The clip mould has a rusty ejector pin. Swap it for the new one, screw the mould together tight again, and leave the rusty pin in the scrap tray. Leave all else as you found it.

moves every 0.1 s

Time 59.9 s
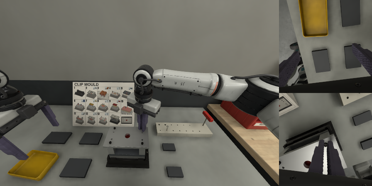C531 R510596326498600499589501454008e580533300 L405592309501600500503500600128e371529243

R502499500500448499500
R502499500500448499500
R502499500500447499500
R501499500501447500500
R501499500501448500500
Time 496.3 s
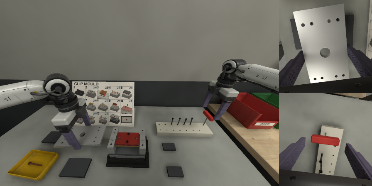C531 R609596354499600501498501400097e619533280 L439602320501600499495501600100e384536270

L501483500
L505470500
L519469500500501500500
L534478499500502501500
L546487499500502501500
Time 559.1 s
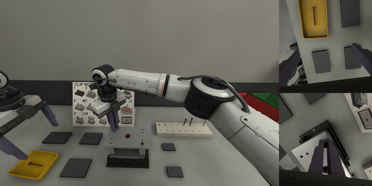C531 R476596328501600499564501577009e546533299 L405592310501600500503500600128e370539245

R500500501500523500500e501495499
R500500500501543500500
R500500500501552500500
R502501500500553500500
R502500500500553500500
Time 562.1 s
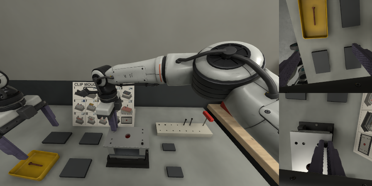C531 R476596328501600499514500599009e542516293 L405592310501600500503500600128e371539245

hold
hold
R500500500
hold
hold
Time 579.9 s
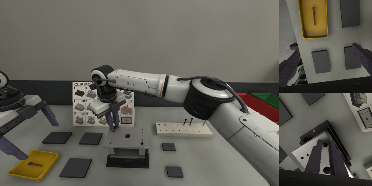C531 R476596327501600499565501576017e545533299 L405592310501600500503500600128e370539245

hold
R500500500500500500483
hold
hold
hold
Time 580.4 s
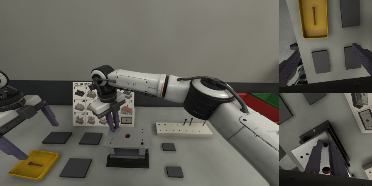C531 R476596327501600499564501577014e545533299 L405592310501600500503500600128e370539245

hold
hold
R500500500500504500500
R500500500500523500500
R500500500500543500500e501494499
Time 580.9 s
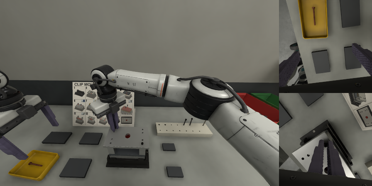C531 R476596327500600499575501566009e545533299 L405592310501600500503500600128e370539245

R500500501500552500500
R500500501500553500500
R500500501501553500500
R500500501501554500500
R500500501500554500500
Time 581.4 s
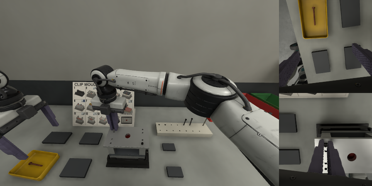C531 R477596327499600499596501472009e545531299 L405592310501600500503500600128e370539245

R501500501500553500500
R501500500500553500500
R501500500500554500500
R501500500500554500500
R501500500500553500500
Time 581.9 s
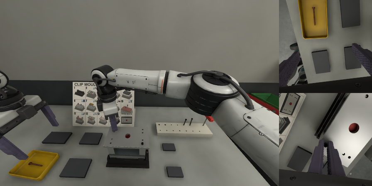C531 R476596326499600500535501406009e545529298 L405592310501600500503500600128e371539245

R501500500500553500500
R501501500500554500500
R501500500500554500500
R501500500500553499500e498492497
R501500500500553499500
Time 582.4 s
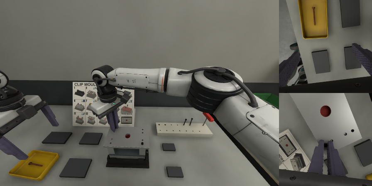C531 R475597326499600501438500421009e545526297 L405592310501600500503500600128e371539245

R501500500500554500500
R501500499500554500500
R500500499500553500500
R500500499500553500500
R500500499500554500500
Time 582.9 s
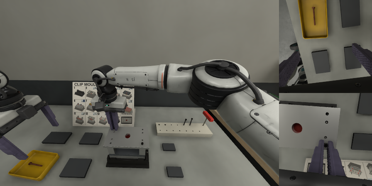C531 R475597327500600501402500522009e544523296 L405592310501600500503500600128e370539245

R500500499499554500500
R500500499499553500500
R500500500500553500500
R500500500500553500500
R500500500500553500500
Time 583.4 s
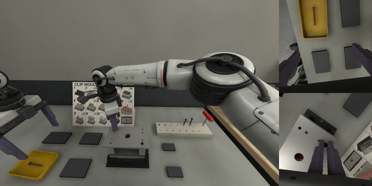C531 R475597328501600500468500595009e543519295 L405592310501600500503500600128e370539245

R500500500500550500514e496490495
R500500500500531500508
R500500500500511500500
hold
hold
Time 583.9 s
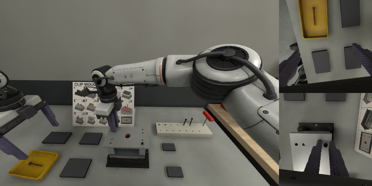C531 R476597328501600499516500599017e542517294 L405592310501600500503500600128e370539245

hold
hold
hold
R501487500
R505476501500498500507
R520480506500487500500
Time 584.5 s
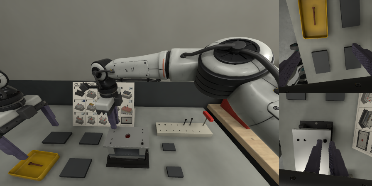C531 R478590328500600500512500599017e544514293 L405592310501600500503500600128e371539245

R537491511500475500500
R547498514499470500500
R549502514499469499500
R549503513500469499500
R550503512500469500500
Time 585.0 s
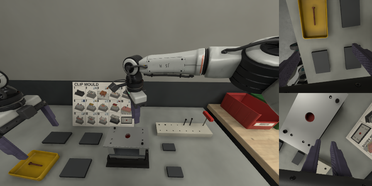C531 R500590335501600500461500592024e566513296 L405592310501600500503500600128e371539245

R550504512500469500500
R549505513500469499500
R548506514500469499500
R548507514500469499500
R548508513500469499500
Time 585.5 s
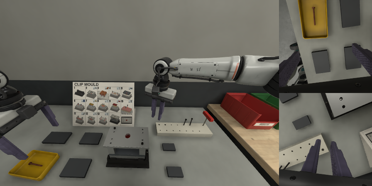C531 R527593341501600501416500555024e587518295 L405592310501600500503500600128e370539245

R548508513500469500500
R549508513500469500500
R549509514500469499500
R549510514500469499500e522509491
R550511514500469500500e520508491
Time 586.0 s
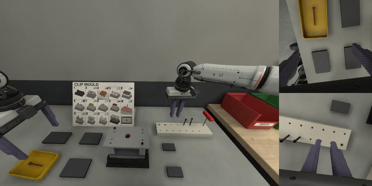C531 R557598349500600501400500492024e603525290 L405592310501600500503500600128e370539245

R549510514500469500500
R546510513501470500500
R536514510501476499500
R525519507500483499500
R512520503500491499500
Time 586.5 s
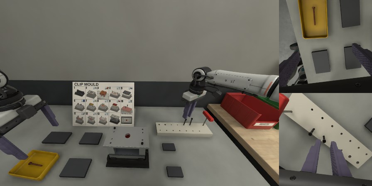C531 R576605354500600501412500452024e610531287 L405592310501600500503500600128e370539245

R504517501
R501510500
hold
hold
R498503500
R498507500500500500476
